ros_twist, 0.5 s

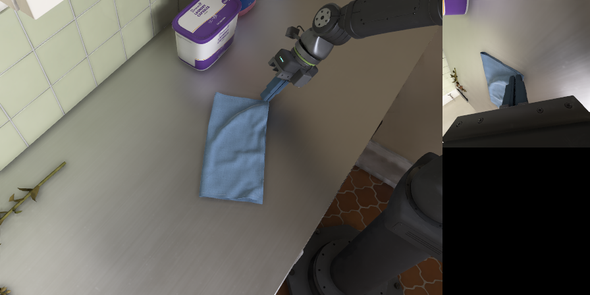R 487 65 27, 30 49 -82, -43 -70 -57, 2. Camera 258 660 812, 26 -44 -86, -82 -57 5

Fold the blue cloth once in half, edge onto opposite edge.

twist: {linear: {x: -0.006, y: -0.007, z: 0.014}, angular: {x: 0.00, y: 0.00, z: 0.00}}
gripper: {position: 0.022}
